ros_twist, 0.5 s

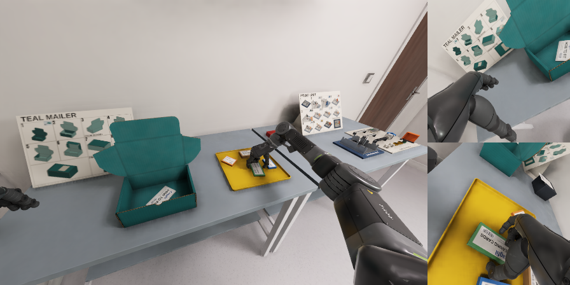R 548 -433 15, 0 -1 -100, 29 96 -1, 43, tips 15 7 120, 15 87 121, 6 43 74, -10 40 66, -22 39 60. L 388 295 196, 0 0 -100, -100 0 0, 96, tips 15 12 123, 21 -106 124, 4 -106 125, -13 -107 122, -28 -104 102. Base. Head -20 29. Camera 115 -31 505, 79 -30 -54, -34 -94 2

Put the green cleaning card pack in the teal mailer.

right_twist: {linear: {x: -0.001, y: 0.000, z: -0.024}, angular: {x: 0.00, y: 0.00, z: 0.00}}
right_gripper: {position: 0.030}
right_thumb: {thumb_x: 0.002, thumb_y: 0.018, thumb_z: -0.025}
right_index: {index_x: 0.002, index_y: -0.019, index_z: -0.027}
right_middle: {middle_x: 0.000, middle_y: 0.000, middle_z: 0.000}
right_ring: {ring_x: 0.000, ring_y: 0.000, ring_z: 0.000}
right_little: {little_x: 0.000, little_y: 0.000, little_z: 0.000}
left_twist: {linear: {x: 0.000, y: 0.000, z: 0.000}, angular: {x: 0.00, y: 0.00, z: 0.00}}
left_gripper: {position: 0.096}
left_thumb: {thumb_x: 0.000, thumb_y: 0.000, thumb_z: 0.000}
left_index: {index_x: 0.000, index_y: 0.000, index_z: 0.000}
left_middle: {middle_x: 0.000, middle_y: 0.000, middle_z: 0.000}
left_ring: {ring_x: 0.000, ring_y: 0.000, ring_z: 0.000}
left_little: {little_x: 0.000, little_y: 0.000, little_z: 0.000}
cmd_vel: {linear: {x: 0.000, y: 0.000}, angular: {z: 0.000}}
head: {pan: 0.00, tilt: 0.00}
